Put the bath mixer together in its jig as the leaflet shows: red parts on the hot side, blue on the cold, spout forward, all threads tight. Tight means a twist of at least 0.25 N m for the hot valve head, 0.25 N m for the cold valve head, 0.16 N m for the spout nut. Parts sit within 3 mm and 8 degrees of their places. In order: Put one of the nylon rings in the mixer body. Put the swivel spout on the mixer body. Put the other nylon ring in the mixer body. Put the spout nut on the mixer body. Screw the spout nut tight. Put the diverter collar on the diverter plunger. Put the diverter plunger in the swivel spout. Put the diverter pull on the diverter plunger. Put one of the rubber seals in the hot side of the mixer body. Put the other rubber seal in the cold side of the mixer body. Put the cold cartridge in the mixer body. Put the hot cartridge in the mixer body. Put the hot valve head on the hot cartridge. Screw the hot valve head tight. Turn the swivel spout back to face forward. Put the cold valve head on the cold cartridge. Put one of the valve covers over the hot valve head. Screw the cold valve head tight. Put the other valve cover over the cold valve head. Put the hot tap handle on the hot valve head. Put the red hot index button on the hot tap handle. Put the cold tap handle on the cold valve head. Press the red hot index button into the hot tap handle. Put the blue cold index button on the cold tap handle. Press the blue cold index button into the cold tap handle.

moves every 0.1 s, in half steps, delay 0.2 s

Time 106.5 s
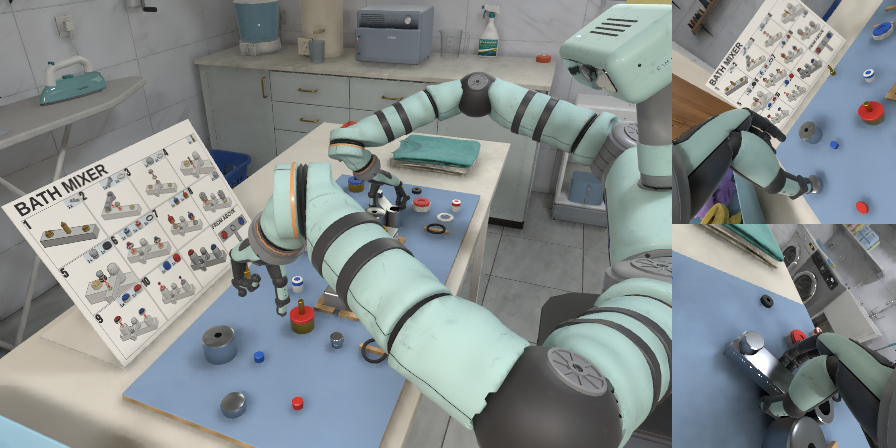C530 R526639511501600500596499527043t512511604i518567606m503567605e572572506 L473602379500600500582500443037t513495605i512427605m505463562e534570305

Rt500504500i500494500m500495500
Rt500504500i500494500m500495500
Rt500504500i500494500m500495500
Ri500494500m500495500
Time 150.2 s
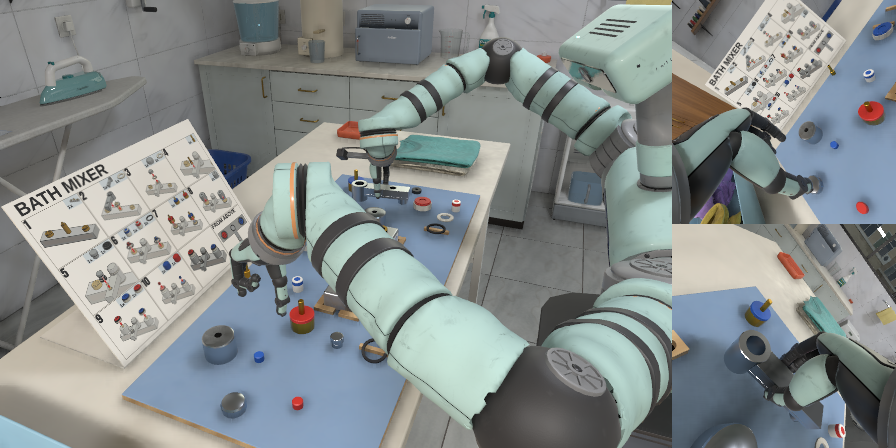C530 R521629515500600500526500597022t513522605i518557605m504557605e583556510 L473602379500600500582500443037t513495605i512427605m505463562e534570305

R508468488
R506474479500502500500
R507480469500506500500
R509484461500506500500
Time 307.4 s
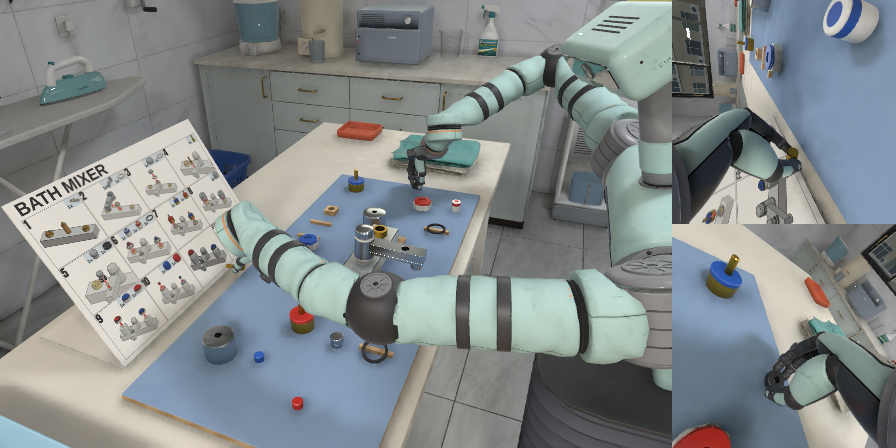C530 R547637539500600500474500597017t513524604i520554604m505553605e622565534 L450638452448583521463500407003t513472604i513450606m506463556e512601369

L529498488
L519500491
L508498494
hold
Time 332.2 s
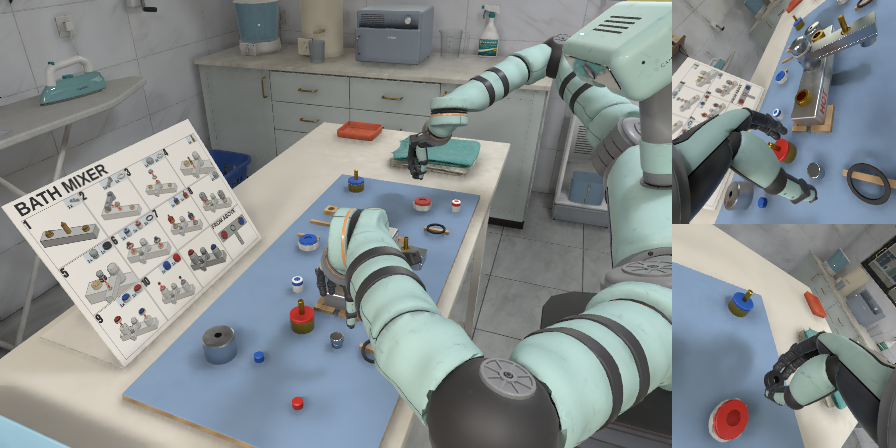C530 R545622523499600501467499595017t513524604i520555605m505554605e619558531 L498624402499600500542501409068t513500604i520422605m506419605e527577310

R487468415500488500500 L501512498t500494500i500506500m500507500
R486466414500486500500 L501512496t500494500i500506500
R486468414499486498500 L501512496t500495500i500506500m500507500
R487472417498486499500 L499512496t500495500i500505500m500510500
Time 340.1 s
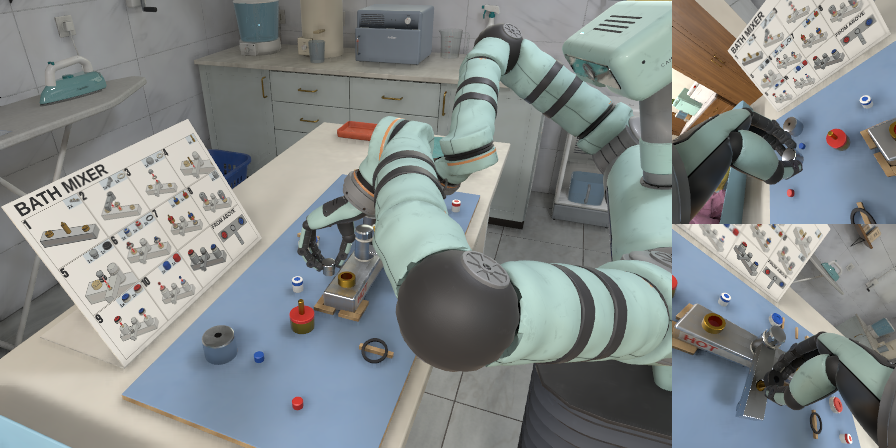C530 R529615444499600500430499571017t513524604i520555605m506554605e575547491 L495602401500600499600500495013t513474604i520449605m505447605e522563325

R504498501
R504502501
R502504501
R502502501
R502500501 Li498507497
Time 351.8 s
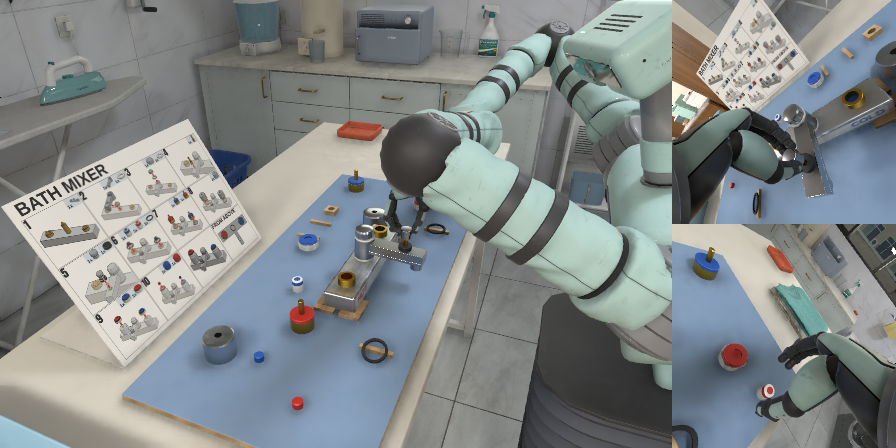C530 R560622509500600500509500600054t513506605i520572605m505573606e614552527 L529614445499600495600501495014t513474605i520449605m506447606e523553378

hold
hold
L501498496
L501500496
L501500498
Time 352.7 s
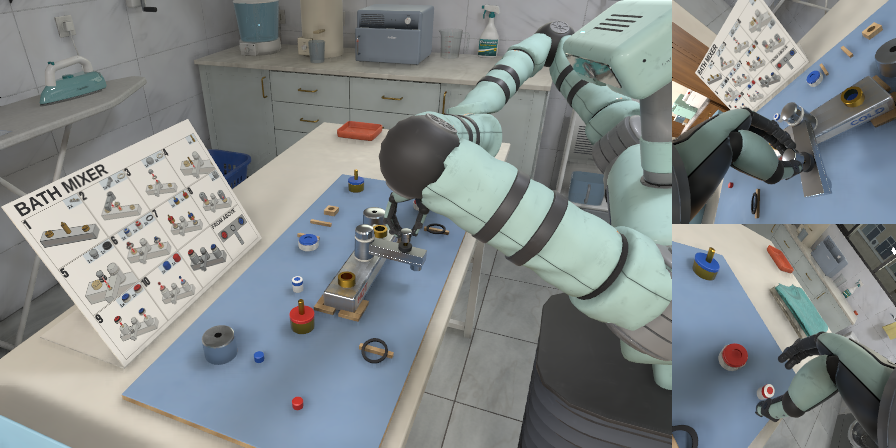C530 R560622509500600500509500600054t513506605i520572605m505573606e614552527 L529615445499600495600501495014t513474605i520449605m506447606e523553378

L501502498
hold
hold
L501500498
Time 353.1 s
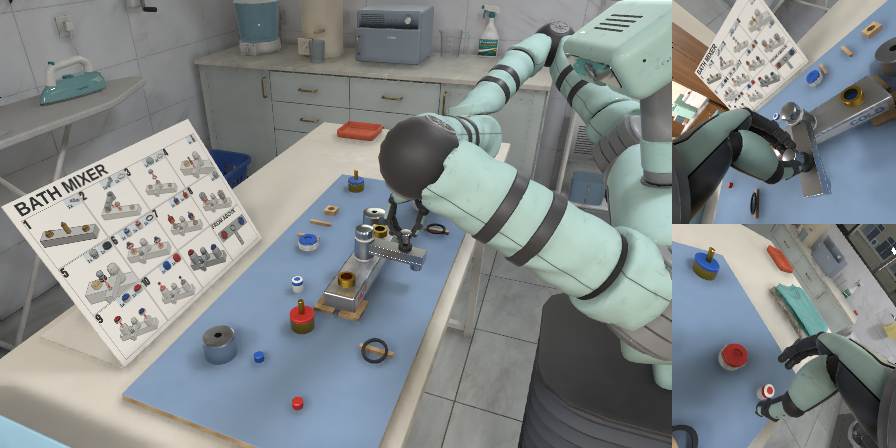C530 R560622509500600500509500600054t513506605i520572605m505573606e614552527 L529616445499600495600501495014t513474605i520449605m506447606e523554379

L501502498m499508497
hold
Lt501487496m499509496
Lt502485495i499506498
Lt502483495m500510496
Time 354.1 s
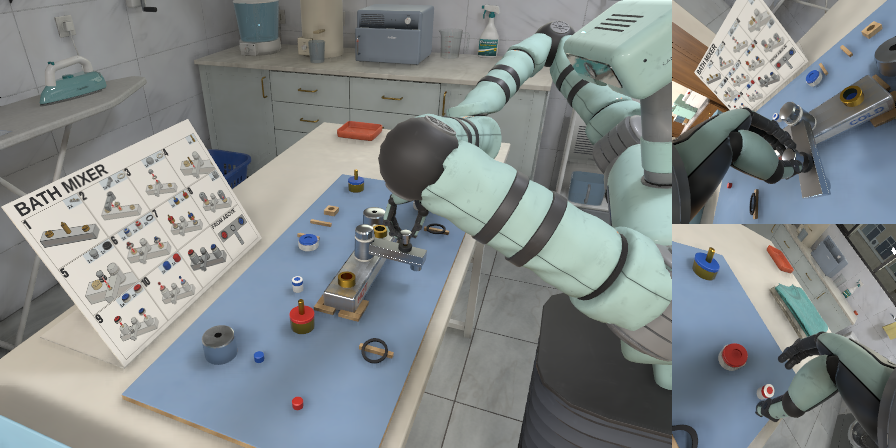C530 R561622509500600500509500600054t513506605i520572605m505573606e614552527 L529616445499600495600501495013t513474605i520449605m506447606e522554379

L501506498t502478491i498509497m499512494
L501508496t502476491m499513494
Lt502476490i498509497
L501506498
hold
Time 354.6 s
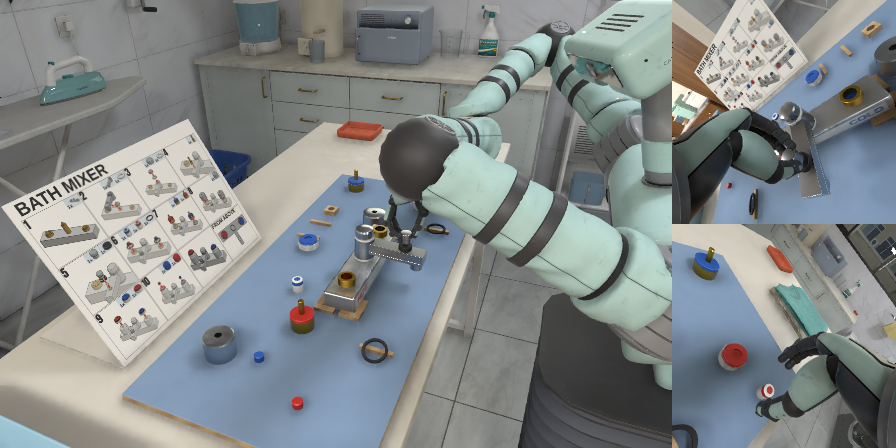C530 R561622509500600500509500600054t513506605i520572605m505573606e614552527 L529617445499600496600501494013t513474605i520450605m505448605e522554379

hold
L501504498
L501502498
L501500496
L501500496
hold
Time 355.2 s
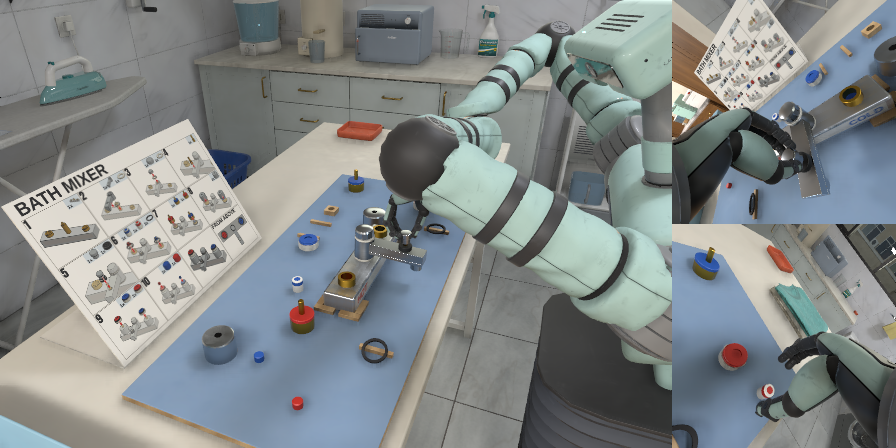C530 R560622509500600500509500600054t513506605i520572605m505573606e614552527 L529617445499600495600501494013t513474604i519449605m505447605e522554379

hold
L501498496
L501496496
L501494498
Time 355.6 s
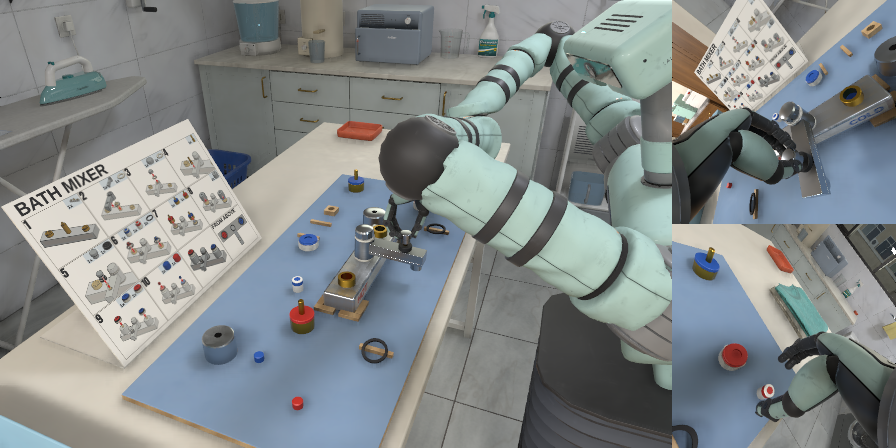C530 R560622509500600500509500600054t513506605i520572605m505573606e614552527 L529616445499600495600501495013t513474604i519449605m505447605e523554379

L501492498
L503490497
L503490497
hold
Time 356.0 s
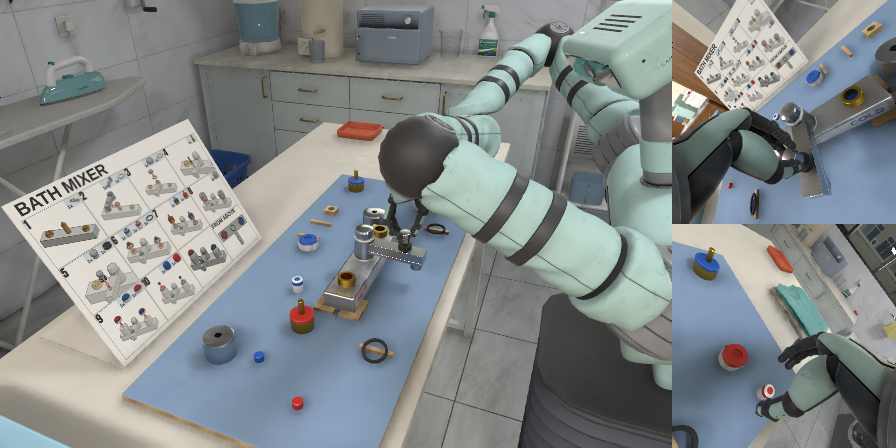C530 R560622510500600500509500600054t513506605i520572605m505573606e614552527 L529616445499600495600501495013t513473604i519449605m505447605e523553378

L501494498
hold
hold
L503498497t501474488i498512495m499515492
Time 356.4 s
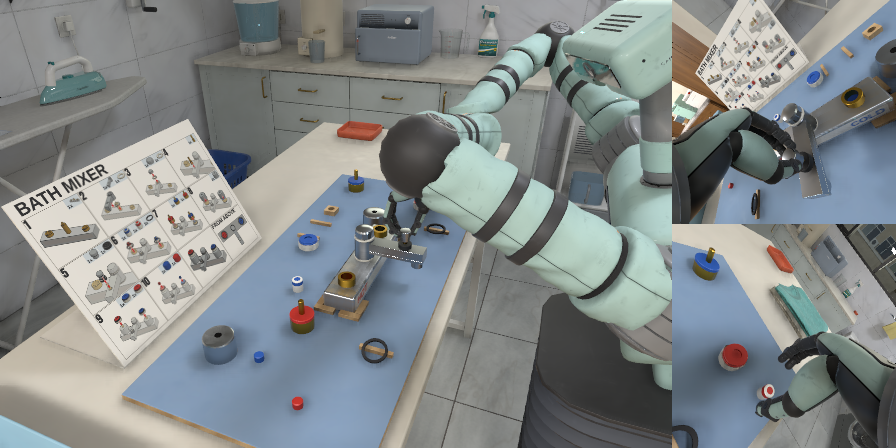C530 R560622509500600500509500600054t513506605i520572605m505573606e614552527 L529615445499600495600501495013t513473604i519449605m505447606e523553378

L501502496t502470486i498514494m499517491
L501502496
L503502497t502476490i499511496m501514493
Lt501492497i499503499m501505498
Lt500501500i499499500m501499500
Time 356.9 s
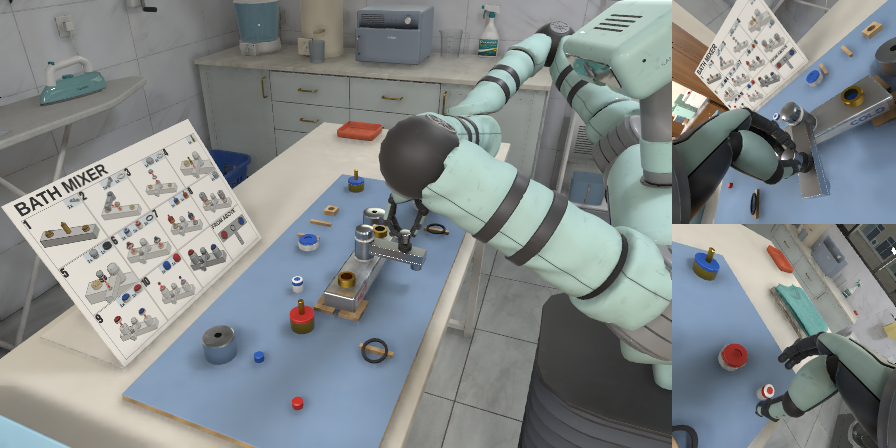C530 R560622509500600500509500600054t513506605i520572605m505573606e614552527 L529616445499600495600501495011t513473604i520450605m503448605e523554379

Lt500501500i499498500m500499500
Lt500501500i500498500m500498500
Lt500501500i500498500m500498500
Lt500502500i500497500m500498500
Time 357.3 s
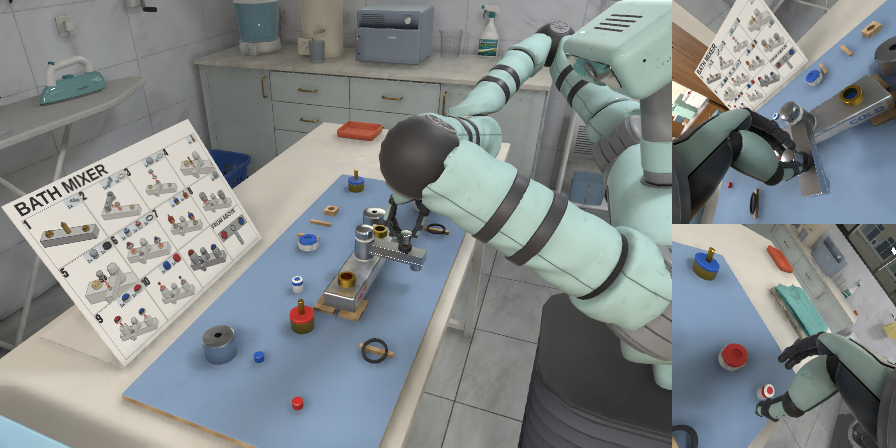C530 R560622509500600500509500600054t513506605i520572605m505573606e614552527 L529616445499600495600501495016t512476604i519448605m504446606e523554379

Lt500508500i500491501m500492500
Lt500511500i500489501m501490500
hold
hold
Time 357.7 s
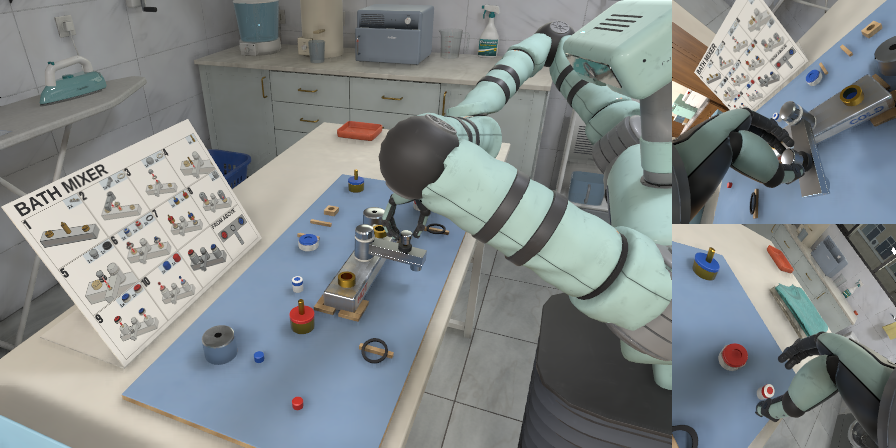C530 R560622509500600500509500600054t513506605i520572605m505573606e614552527 L529616445499600495600501495027t512480605i519441605m504440606e523554379

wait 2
Li501499500
L501494498t500502500i501497500m501498500
L501480498t500505500i500494500m501495500
L501468498
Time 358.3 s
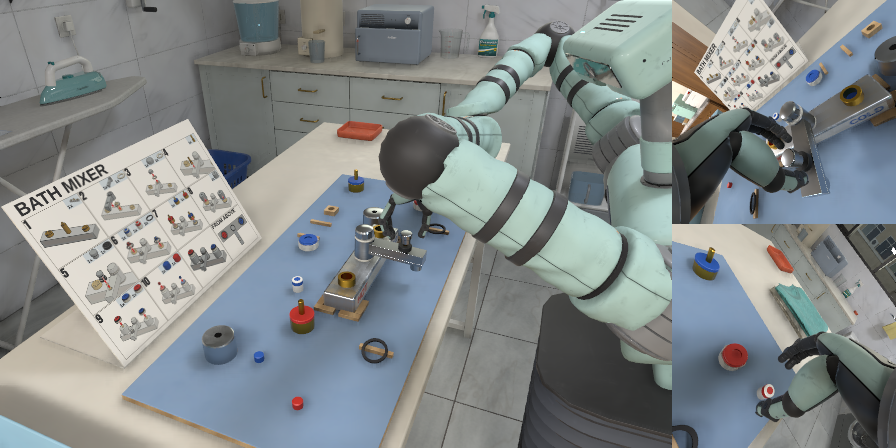C530 R560622509500600500509500600054t513506605i520572605m505573606e614552527 L529616445499600495600501495040t512487604i520435606m505434606e523553379

L502476499
hold
hold
hold
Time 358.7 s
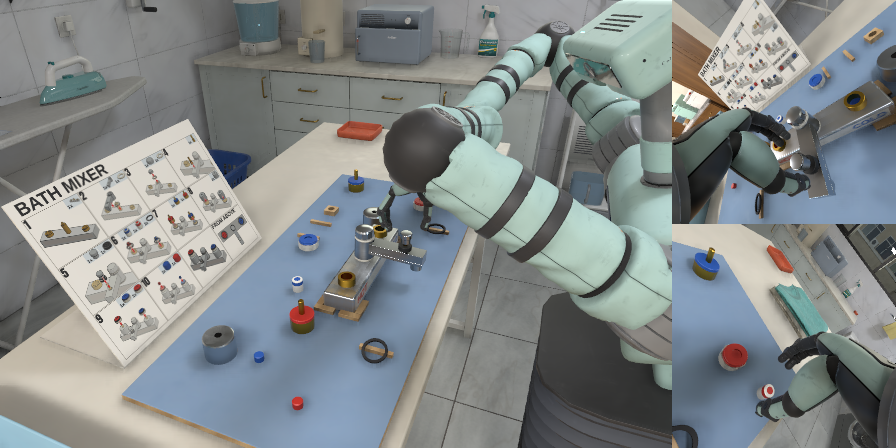C530 R560622509500600500509500600054t513506605i520572605m505573606e614552527 L529612445499600495600501495049t512492604i520429606m506429606e524551378

L491494481500514500500e477524470
L483490466502530499500
L481490459502534499500
L483488459502534499500
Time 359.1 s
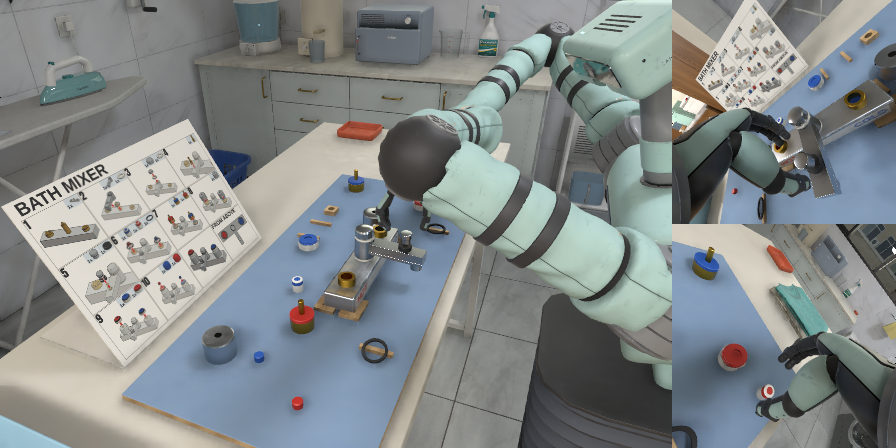C530 R560622510500600500509500600054t513506605i520572605m505573606e614553527 L527611442499600496599500483050t512492604i520429606m506429606e520555371

L484488462502534499500
L484490462502532499500
L484492462502532499500
L484496462502534499500
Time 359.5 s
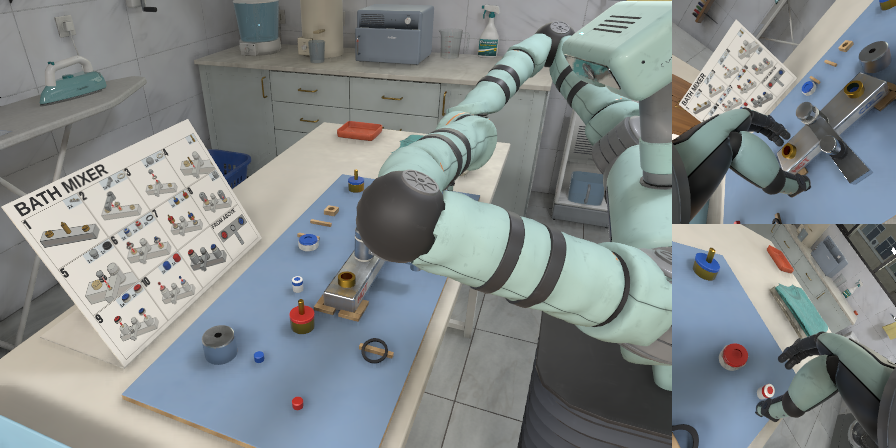C530 R560622509500600500509500600054t513506605i520572605m505573606e614552527 L524609434499600498592500461050t512492604i520429606m506429606e516561358

L484502462501534498500
L487508461500536500500
L490512464500536500500
L490512464500536500500
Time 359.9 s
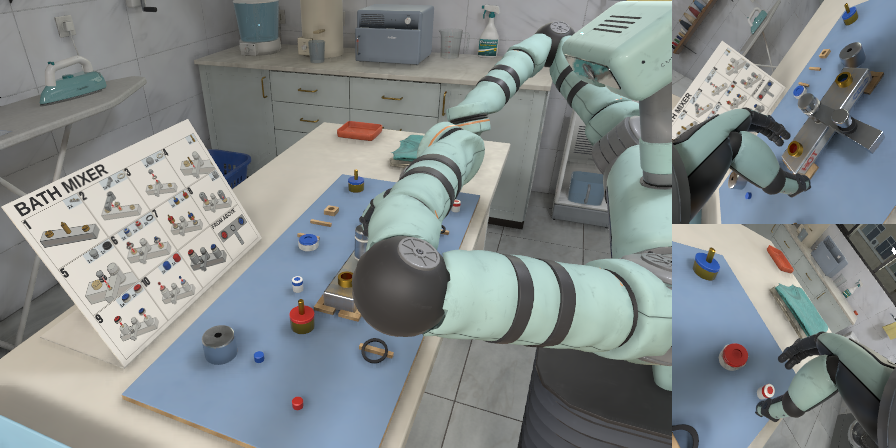C530 R560622509500600500509500600054t513506605i520572605m505573606e615553527 L520610426500600500579500438050t512492604i520429606m506429606e514570342

L492512464500536500500
R501498496 L491514466500536500500
R498500487500504500500 L491516466498536499500
R492504477500510500500 L492516464498536499500e520530454
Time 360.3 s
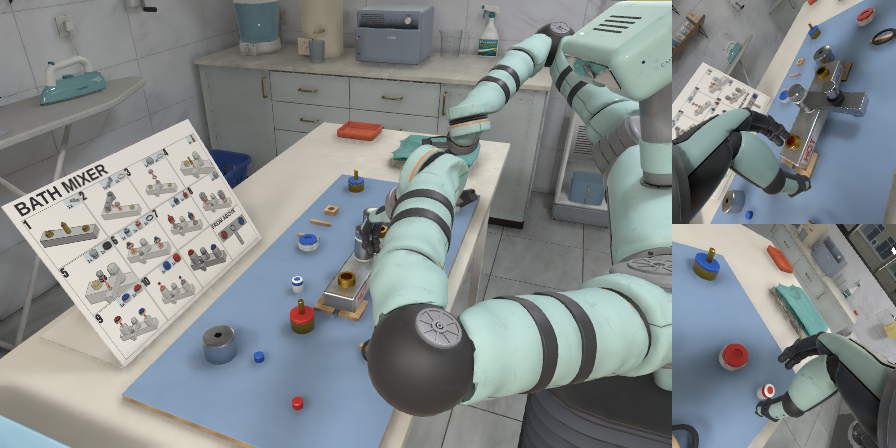C530 R560622509500600500509500600054t513506605i520572605m505573606e614552527 L518613417499600500559501419050t512492604i520429606m506429606e517578327

R489508474500512500500e457508489 L490516464500536500500
R489506474500512500500 L489514466500536500500
R491506474500512500500 L491514466500536500500
R489504474500510500500 L492512464500536500500
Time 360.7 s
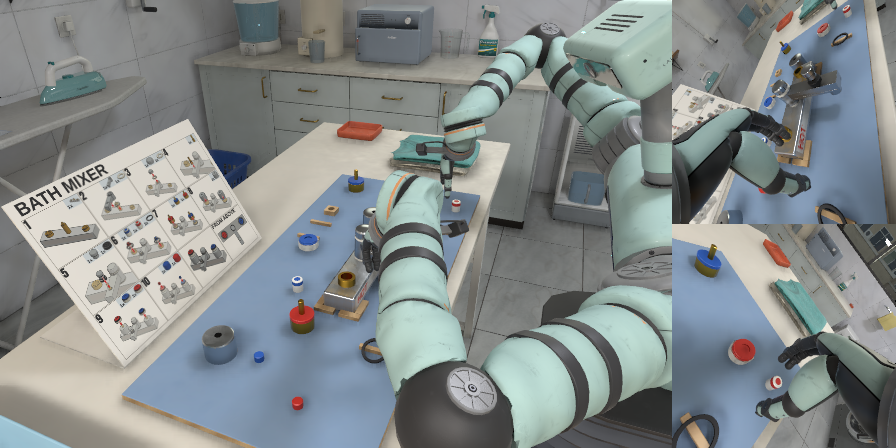C530 R558624504500600500516500599054t513506605i520572605m505573606e608553525 L515617409499600500534500406050t512492604i520429606m506429606e522584316

R491506472500510500500 L494514465498536499500
R491506472499512502500 L491514466498536499500
R491506472500512500500 L491514468500536500500
R490508472500512500500 L491514466500536500500
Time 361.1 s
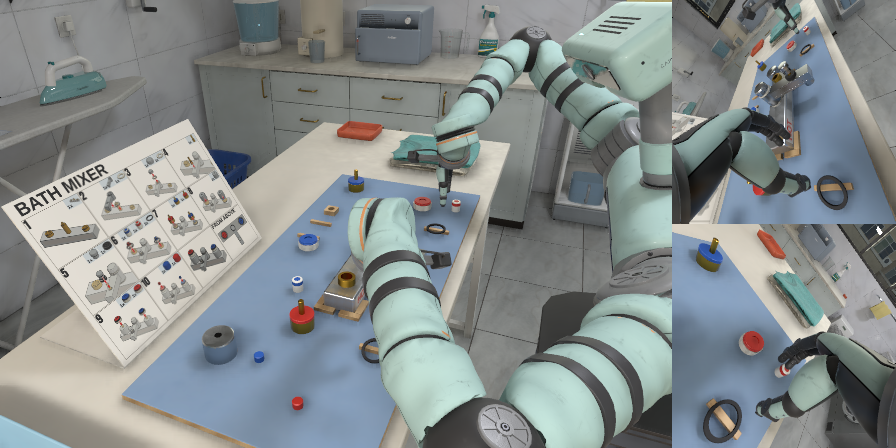C530 R555626498500600500526500597054t513506605i520572605m505573606e599554521 L512621401500600500503500400050t512492604i520429606m506429606e527587308

R490508472499512502500 L492514464500536500500
R491508472500510500500 L493514467500536500500t501501500i500499500m500499500
R490510476500510500500 L494514469499536502500
R494512479500510500500 L495518474499534502500
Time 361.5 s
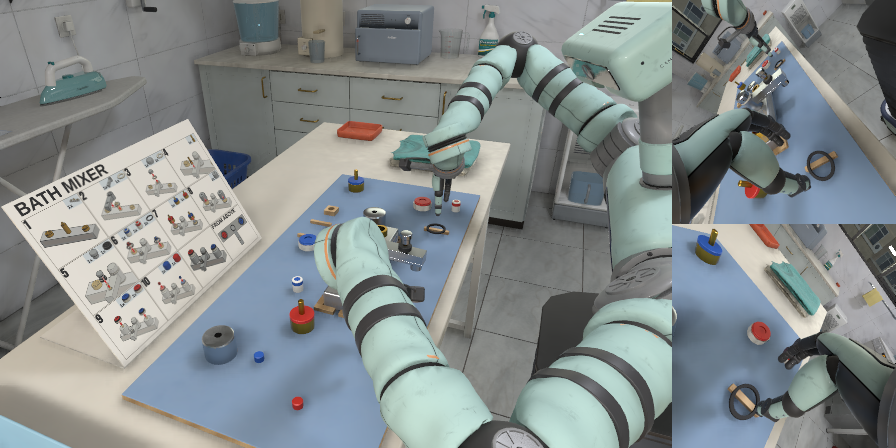C530 R553628492500600501534499594054t513506605i520572605m505573606e593555518 L510625394500600501479501402050t512492604i520429606m506429606e529588305

R498516487498508501500 L497524482498520499500
R500520494 L499528489
R501526498500500500500 L501532496
R502528499 L502532501
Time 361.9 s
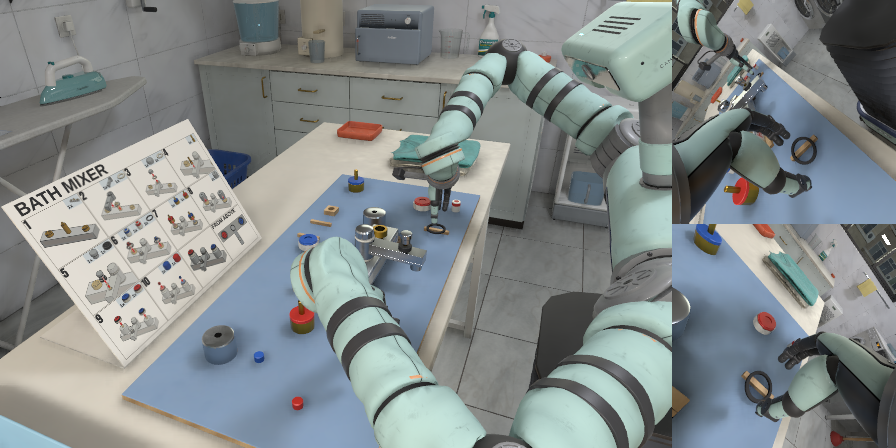C530 R551631488500600500540500592054t513506605i520572605m505573606e587558516 L508630389500600501461501408052t513493604i520428606m506428606e529592305

R504518501 L501518502
hold
hold
hold
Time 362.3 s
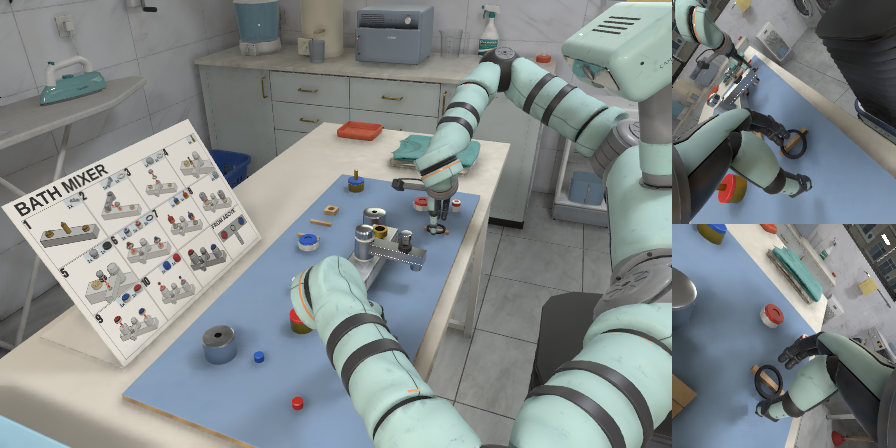C530 R551637488501600500540499592054t513506605i520572605m505573606e585562516 L508636389500600500461500408052t513493604i520428606m506428606e530595305

hold
hold
L503498503
hold
hold
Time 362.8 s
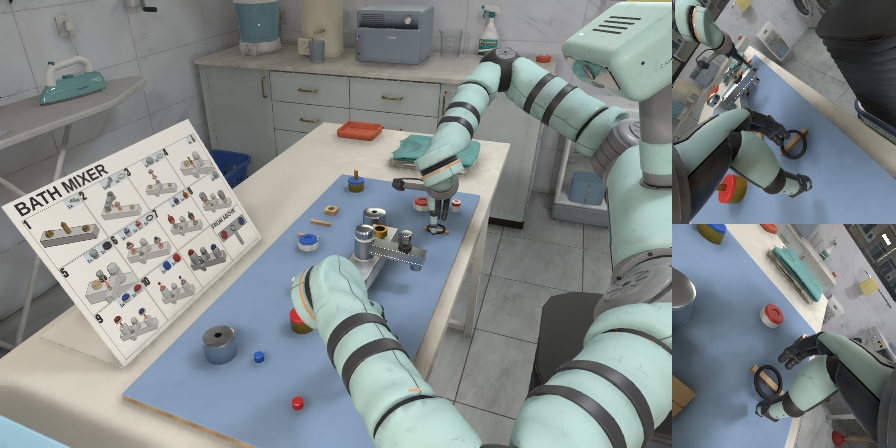C530 R551637488500600500540499592054t513506605i520572605m505573606e585562516 L508636389500600500461500408052t513493604i520428606m506428606e529595305

hold
R502498501 L506498495
R499500502 L506500493
R499502502 L506504495
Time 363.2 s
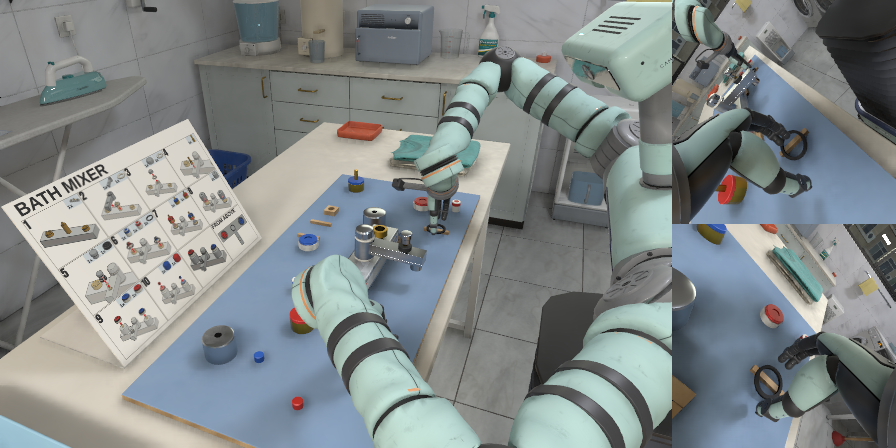C530 R551637488500600500540499592054t513506605i520572605m505573606e585562516 L508636389500600500461500408052t513493604i520428606m506428606e529595305

R501502502t500501500m500499500 L502506499
R501502502t500503500i500498500m500498500 L502506499
R501504502t500501500i500499500 L502504499
R502504501t500502500i500498500 L503500503
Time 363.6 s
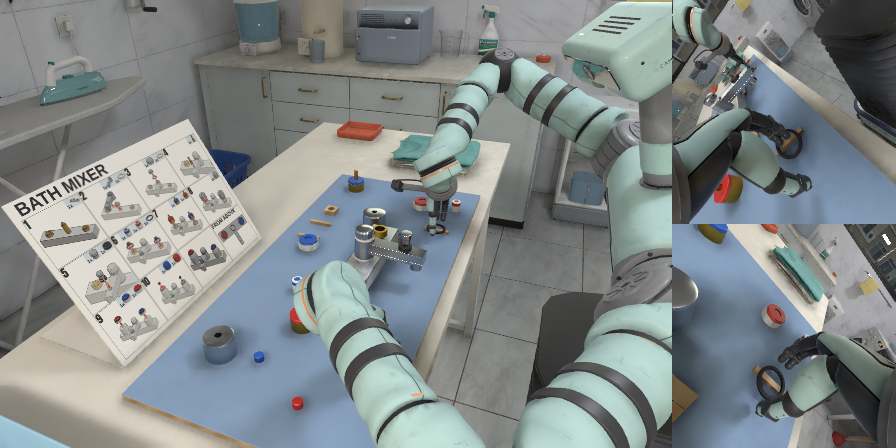C530 R551637488500600500540499592053t513506605i520572605m505572606e585562516 L509637388500600500461500408052t513493604i520428606m506428606e530595304

R502504501t500507499i500496500m500496499 L505498506
R502504501t500501500i500499500m500499500 L505498506
R502502501t500499500 L505498506
R502500499 L505498506
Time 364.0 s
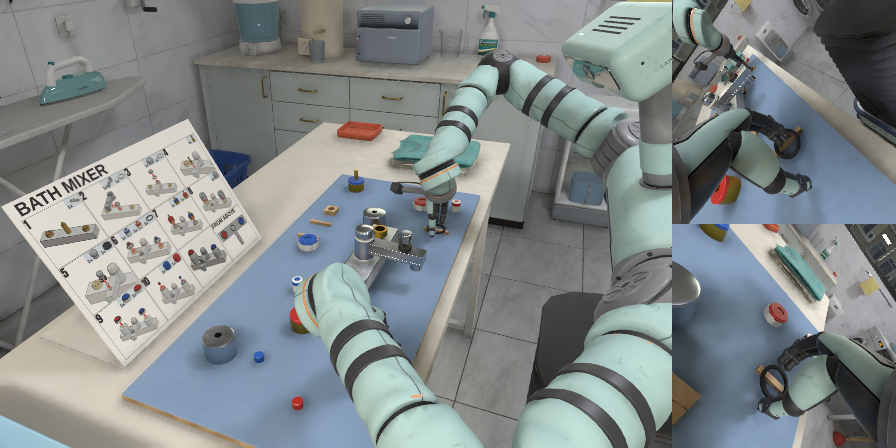C530 R551639489500600500540499592045t513511604i520569605m505569605e584564516 L509638389500600500461500408052t513493604i520428606m506428606e530596304

L505498506
R502498501
L503498503
L503498503
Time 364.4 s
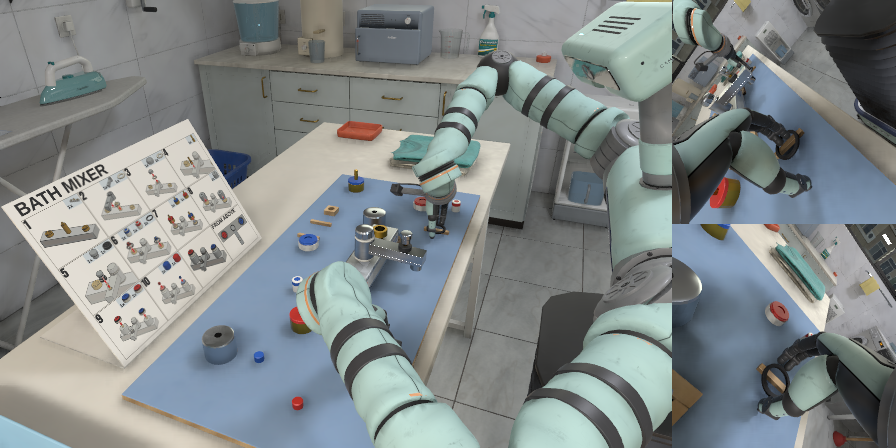C530 R551639488500600500540499592048t513509605i520570605m505570606e584564516 L509638390500600500461500408052t513493604i520428606m506428606e529596305

hold
L502488501
L501482498
L501486498
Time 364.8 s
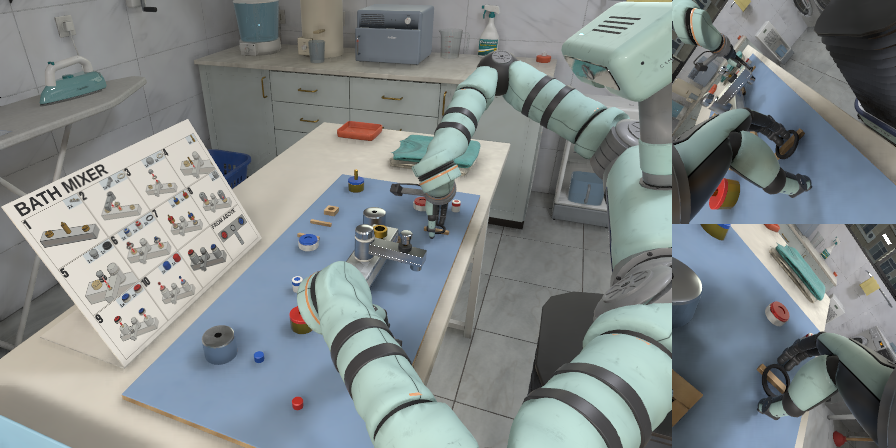C530 R550640488500600500540499592048t513509605i520570605m505570606e584564516 L510638390500600500461500408052t513493604i520428606m506428606e529596305

hold
hold
hold
L507498510
R504498501 L512498522
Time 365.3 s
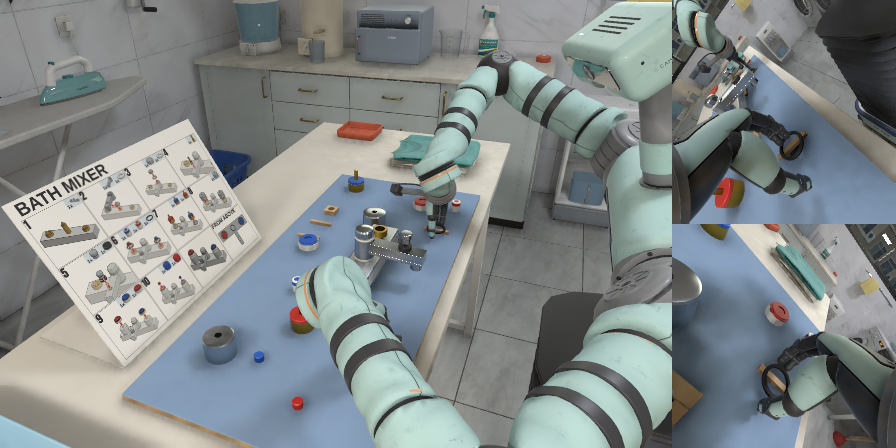C530 R551639488500600500540499592048t513509605i520570605m505570606e584564516 L509637390500600500461500408052t513493604i520428606m506428606e529595305

L515498527
R504498501 L514500525
L509502513
L505504504t500499500i500501500m500501500
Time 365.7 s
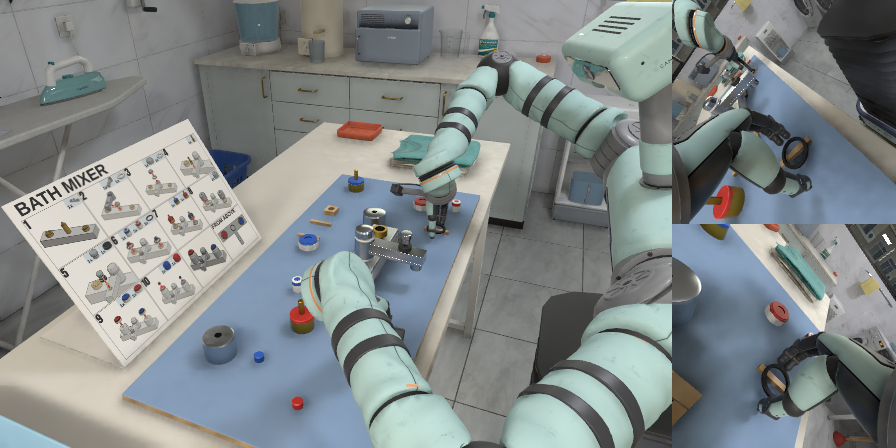C530 R551640489500600500540499592048t513509605i520570605m505570606e584564516 L511637394500600500461500408052t513493604i520428606m506428606e527597307

L504506499
L504508499
L502506501t500496500m500502500
L502504501t500499500m500501500
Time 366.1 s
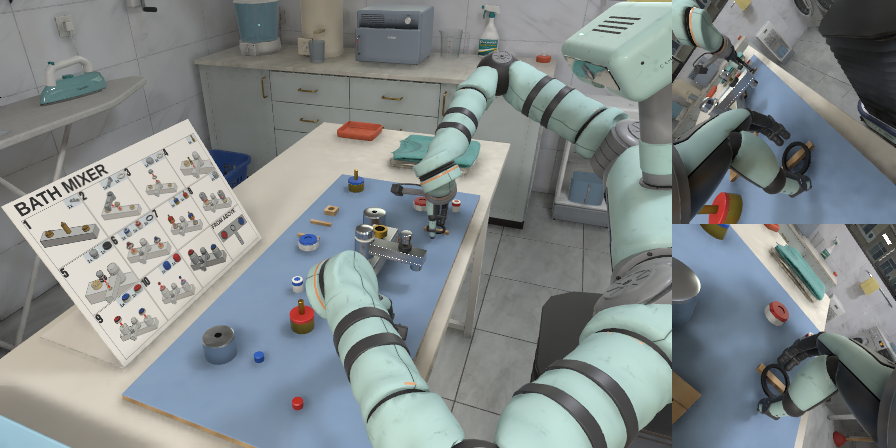C530 R551640488500600500540499592048t513509605i520570605m505570606e584564516 L512638395500600500461500408051t513492604i520429606m506429606e527598308

R504498499
hold
R502496501
hold
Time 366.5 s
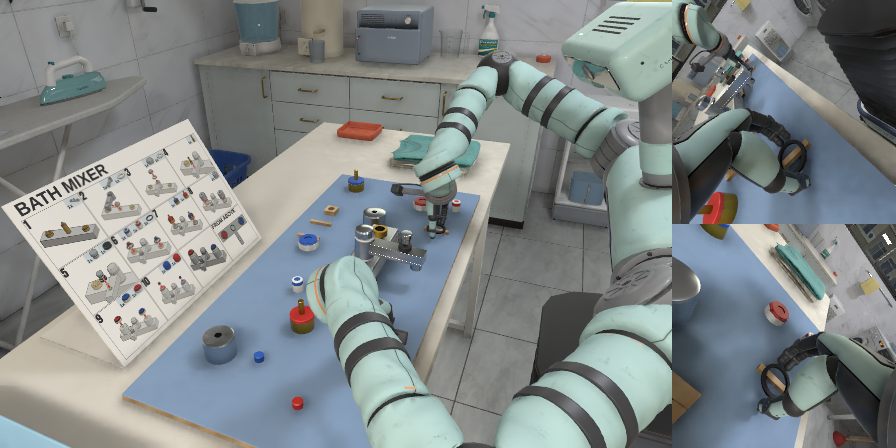C530 R551640488500600500540499592048t513509605i520570605m505570606e584564516 L512640395500600500461500408048t513491604i520429606m506430606e527599308

Rt500502500i500497500m500497500 Lt500497500i500501500m500503500
Rt500504500i500495500m500495500 Lt500495500i500507500m500506500
Rt500504500i500495500m500495500 Li500510500
Rt500504500i500495500m500494500 Lt500496500i500504500m500506500
Rt500504500i500495500m500495500 Lt500496500i500504500
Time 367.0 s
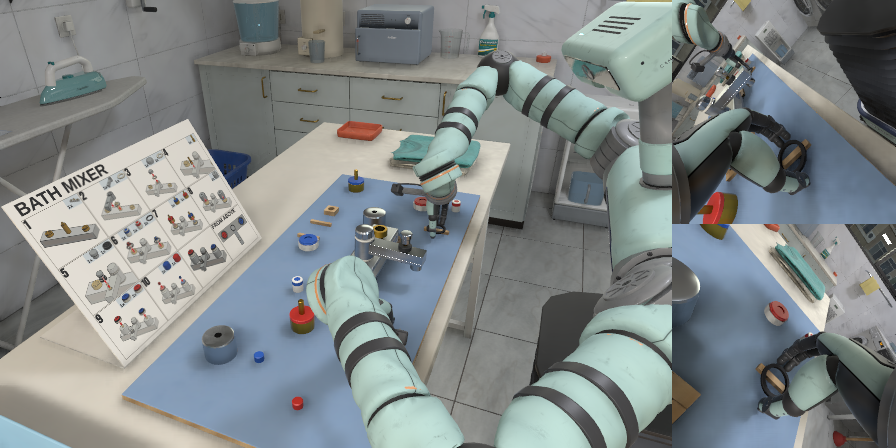C530 R551639488500600500540499592042t513511605i520566605m505566606e584564516 L512640395500600500461500408041t513488604i520433606m506434606e527599308

Rt500500499i500499500m500499500 Li500502499m500501499
Rt500504499i500499500m500499499 Li500503499
Lt500495499i500503499m500503499
Rt500505500i500498500m500498499
